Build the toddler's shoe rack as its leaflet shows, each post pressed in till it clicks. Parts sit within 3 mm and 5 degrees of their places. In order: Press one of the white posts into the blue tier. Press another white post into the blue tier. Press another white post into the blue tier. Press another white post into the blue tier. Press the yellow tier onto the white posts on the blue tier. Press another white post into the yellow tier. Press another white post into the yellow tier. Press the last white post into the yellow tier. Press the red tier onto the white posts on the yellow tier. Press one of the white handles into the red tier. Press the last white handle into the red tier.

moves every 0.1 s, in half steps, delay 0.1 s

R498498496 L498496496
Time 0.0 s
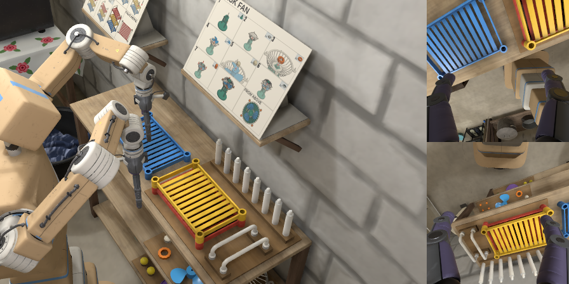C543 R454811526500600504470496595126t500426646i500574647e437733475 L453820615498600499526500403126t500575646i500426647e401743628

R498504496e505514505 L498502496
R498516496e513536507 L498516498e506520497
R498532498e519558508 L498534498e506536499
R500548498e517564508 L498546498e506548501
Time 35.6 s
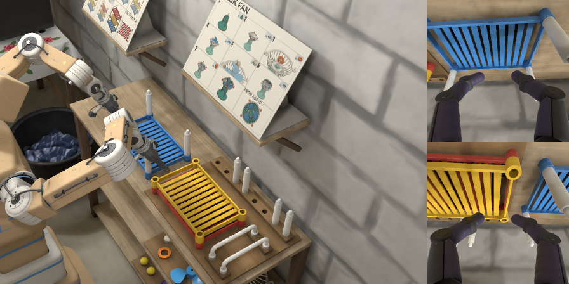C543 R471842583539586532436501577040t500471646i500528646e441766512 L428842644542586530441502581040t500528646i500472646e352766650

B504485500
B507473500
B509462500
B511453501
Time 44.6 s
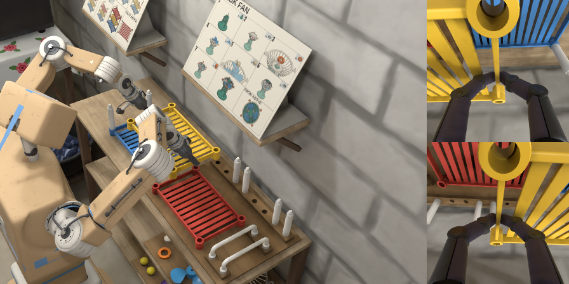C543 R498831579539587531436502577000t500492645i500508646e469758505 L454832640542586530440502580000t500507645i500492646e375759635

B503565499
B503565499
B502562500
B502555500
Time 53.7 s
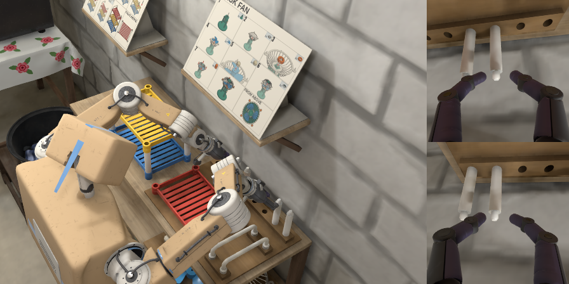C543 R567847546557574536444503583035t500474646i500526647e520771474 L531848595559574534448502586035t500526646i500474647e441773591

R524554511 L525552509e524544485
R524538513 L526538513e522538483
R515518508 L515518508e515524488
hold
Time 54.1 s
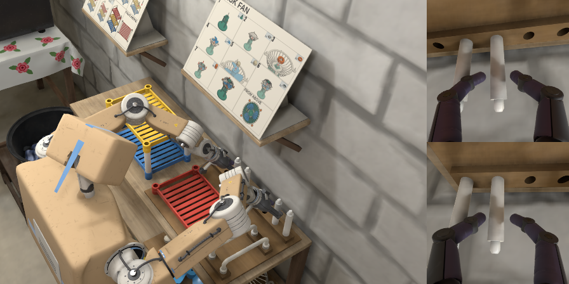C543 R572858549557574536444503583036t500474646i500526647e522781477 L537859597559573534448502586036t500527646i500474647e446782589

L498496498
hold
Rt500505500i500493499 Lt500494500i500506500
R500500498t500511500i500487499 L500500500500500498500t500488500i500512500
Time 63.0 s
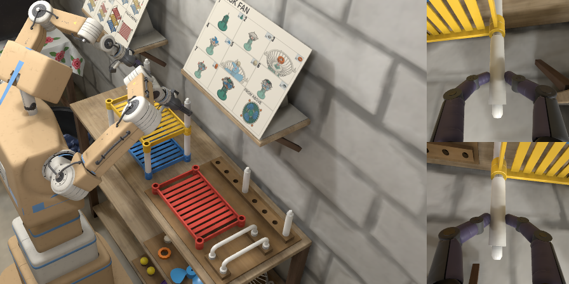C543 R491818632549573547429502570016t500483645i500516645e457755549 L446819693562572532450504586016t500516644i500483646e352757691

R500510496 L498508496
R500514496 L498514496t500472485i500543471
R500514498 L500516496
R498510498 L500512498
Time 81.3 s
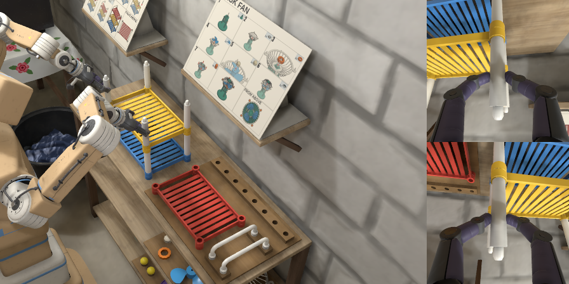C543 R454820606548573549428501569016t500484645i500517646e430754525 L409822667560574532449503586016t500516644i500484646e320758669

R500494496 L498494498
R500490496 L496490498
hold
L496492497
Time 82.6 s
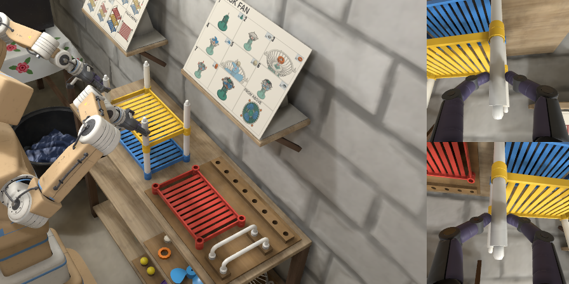C543 R454820606547574548428501569021t500482645i500520646e430754525 L409822667559574532449503586021t500519645i500481646e320758669

R484476488i500509500 L482472488t500508501i500490500
R475460473t500494501i500506500e484470482 L473456477i500494500e480474486
R482450454496502502500i500502500e476456465 L472450455498498502500e492460471
R501448437491506505500e478456454 L486452433497496508500e514446452
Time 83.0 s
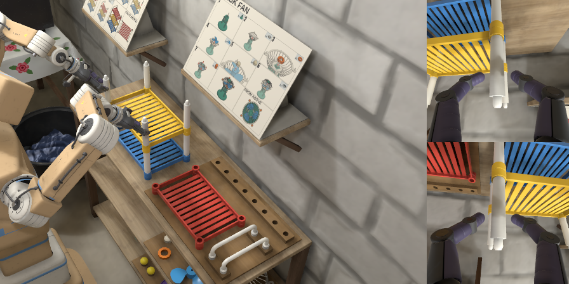C543 R451815602547574548428501569040t500472646i500529647e427748520 L405816664559574532449503586040t500528646i500472646e316753666

R523454423487508508500i500499500e479460446 L515452422495494513500t500501500e542438429
R538460415483510508500e488468447 L541450419494492515500e566446416
R544462412481510508500e495482454 L554452415492492515500e578460408
R543464418483510508500e496486464 L556460417491492513500e572466399
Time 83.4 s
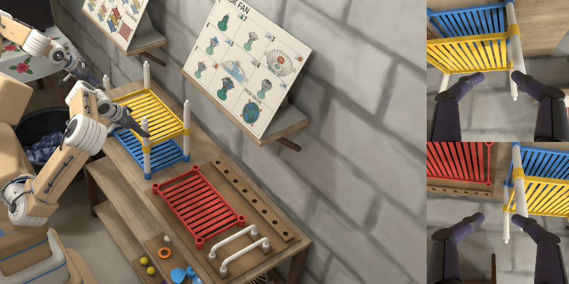C543 R455807588546580539432504573040t500471646i500528647e424742511 L408807650552579532445502584040t500528646i500472646e324743653

R532470432485510508500e487484473 L548472426493494511500e560476408
R520474447489508505500e480482484 L533482440495496509500
R507484473492504503500 L514492468
hold
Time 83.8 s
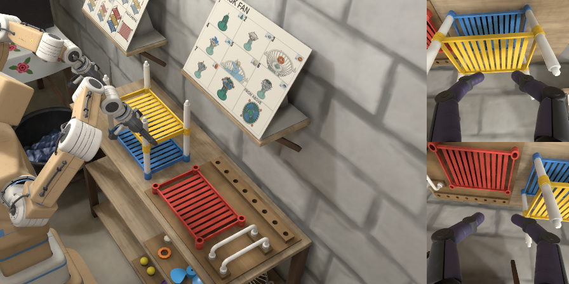C543 R463801572543586527436508576040t500471646i500528647e422738503 L418801634542585530441501581040t500529646i500472646e337738634

hold
hold
L498498498
hold
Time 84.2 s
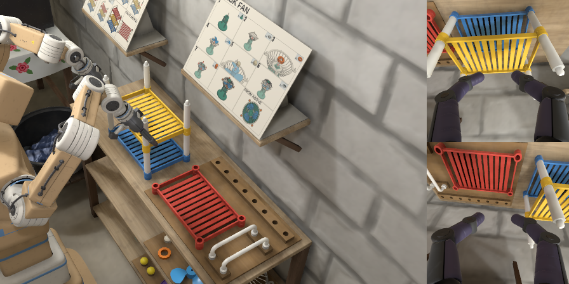C543 R463800572543587526436509576040t500471646i500528647e421738503 L418801633542586530441501581040t500529646i500472646e337738633

B501498500
B505491500
R500498498 B510480500
B516469500
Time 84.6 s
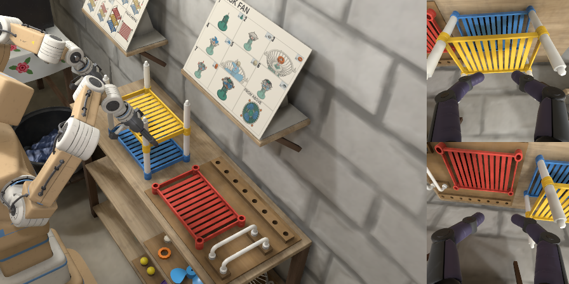C543 R465800571543586525436510576040t500471646i500528647e425738501 L420801632543585530441501581040t500529646i500472646e342738631

B520460500
B524452501
B527446501
B529443500
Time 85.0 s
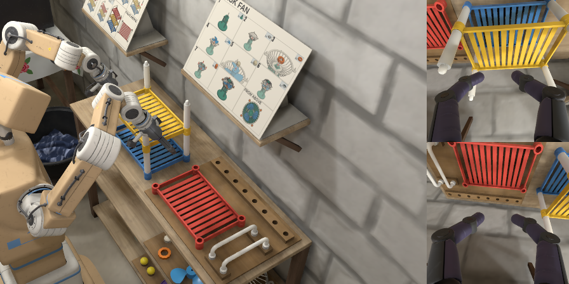C543 R481800561543587526436509576040t500471646i500528647e439738493 L436801623542586530441501581040t500529646i500472646e356738623

B529442500
B528444500
B527447500
B524452500
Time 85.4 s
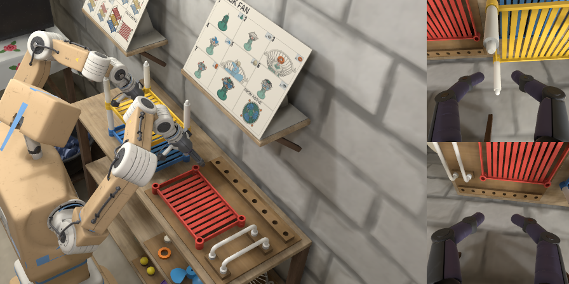C543 R504800548543587526436509576040t500471646i500528647e462738480 L460801609542586530441501581040t500529646i500472646e379738610

B520459500
B516469500
B511480500
B505491500
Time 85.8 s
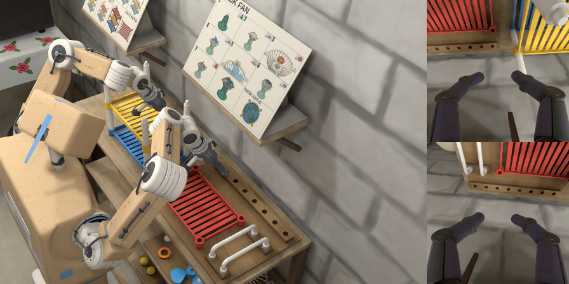C543 R522800538543587526436509576040t500471646i500528647e479737470 L477801599542586530441500581040t500529646i500472646e395738600

hold
hold
hold
hold
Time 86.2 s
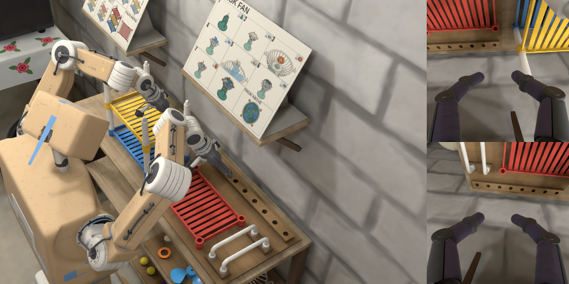C543 R523800537543586526436509576040t500471646i500528647e481737469 L478801599542585530441501581040t500529646i500472646e398738599

hold
hold
hold
R498526498t500511500i500489500 L496526500t500490500i500510500
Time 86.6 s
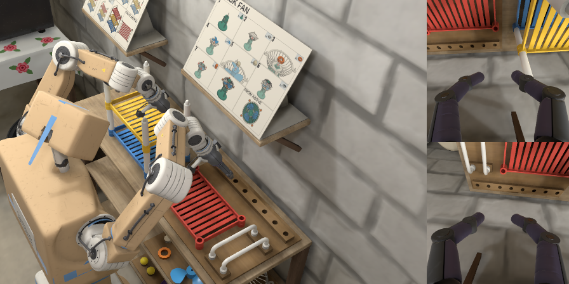C543 R524800537543587526436509576040t500471646i500528647e482738469 L479801598542586530441501581040t500529646i500472646e398738599

R500558498t500505499i500494499 L498558500t500489500i500511500
R502586500t500515495i500478493 L500584502t500496500i500504500
R502600500t500505500i500495500 L500596500t500493497i500512496
R496604500t500502501e539538520 L498600496t500498500i500504500e535538524
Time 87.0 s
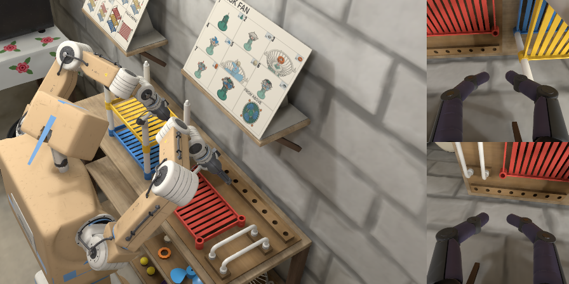C543 R524812537543587526436509576021t500480645i500518645e487742470 L479812599542586530441501581023t500520646i500480646e401742603

R492602499t500501501i500498501e533538526 L497604492t500490497i500514495e538540518
R492598499t500514494i500478490e532542530 L499604492t500481492i500527487e544548515
R494602501t500500501i500502501 L502608496t500498500i500504499e548556514
R498604502i500508503 L502606500t500508504i500489506e546560513
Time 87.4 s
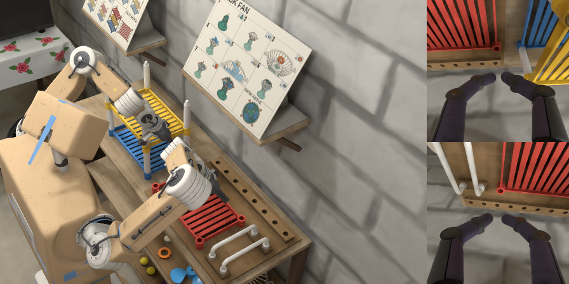C543 R524834537543586525436509576004t500488644i500509644e495750475 L479835598542586530441501580000t500509642i500495641e409750607

R502602502t500493503 L502602500e543562509
R502596500 L500596500e539562507
R498590496 L500590498e537562504
R498574496e525564521 L496572498e527552505
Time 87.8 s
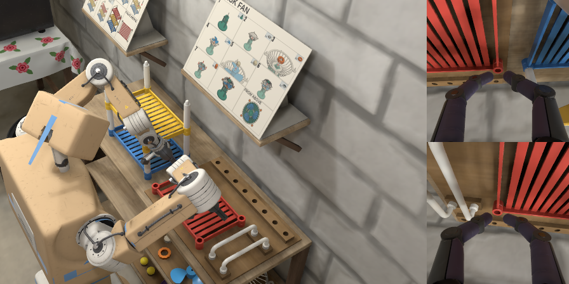C543 R524860538543587525436509576016t500483646i500516646e502765484 L480861598542586530441501580015t500516646i500485647e421766609

R498556498e524560511 L492552501i500499500e517538506
R498528498e515538504 L494526501
Re504514502
hold
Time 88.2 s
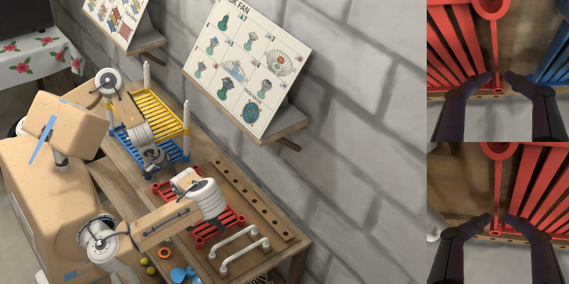C543 R524870537543587526436509576016t500483646i500516646e505773485 L480871598542586530441501581016t500517646i500484647e423771609

hold
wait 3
R498496500 L498498500
hold
hold
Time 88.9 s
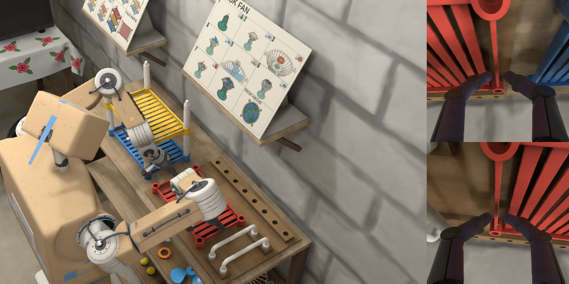C543 R524870538543586526436509576016t500483646i500516646e505773485 L480871598542586530441501581017t500517646i500484647e423771609

hold
R500506496500502498500 L498506496
R499516492 L498516496
R499518492 L498518496
R497516494 L496516498500500498500
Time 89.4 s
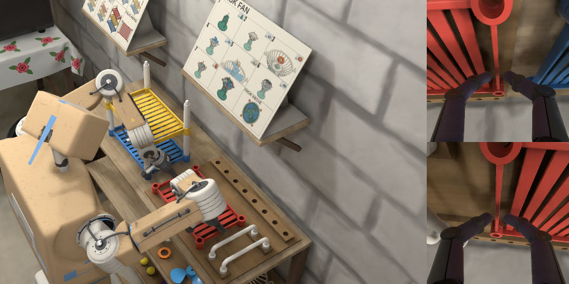C543 R524872537544586525437510577016t500483646i500516646e506774486 L480873598542586530441501581017t500517646i500484647e424773609

R498512496 L496514498
R498506498 L498508500
hold
hold
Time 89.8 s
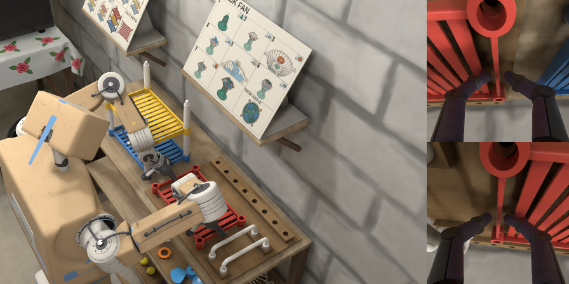C543 R525875536544586525437510577016t500483646i500516646e506776486 L480876598543585530441501581017t500517646i500484647e425776609

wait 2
R496500498t500505500i500496501 L498500500t500495500i500505500
R496502498i500496500 L498502500
R496502498t500505500i500496500 L496502500t500495500i500505500
R498502500t500505500i500495500e507516495 L496500500t500495500i500506500
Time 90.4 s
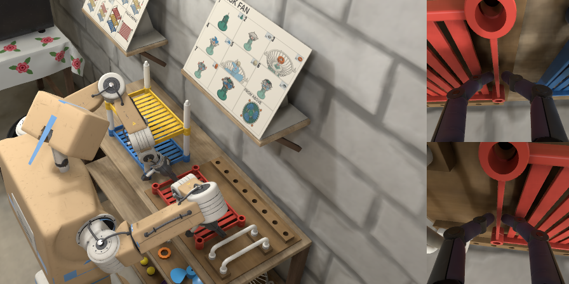C543 R524875536544586525437510577008t500488646i500512646e506777486 L480877598543585530441501581008t500512646i500487647e425776609

R498500498t500505500i500501500e509520493 Lt500496500i500506500
Rt500505500e507516493 Lt500495500i500501499
R498498498t500510495i500483492 L498498500t500499500i500503499
Rt500520487i500466480 Lt500489494i500520490
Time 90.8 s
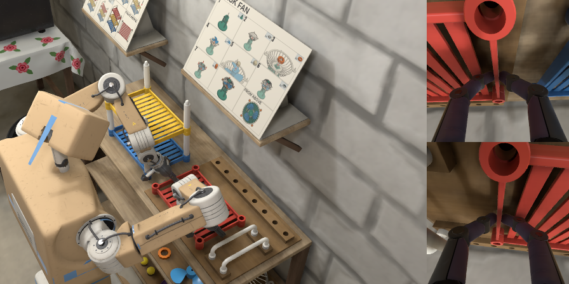C543 R524876536544586525437509577003t500492647i500512646e508779485 L480877598543585530441501581003t500508646i500489647e425776610

Rt500528480i500456468 Lt500478487i500536478
R498494500t500523485i500464476 Lt500471480i500545466
R498492500t500517490i500472484 L498494500
R498488498t500511494i500480490 L498490500i500543467
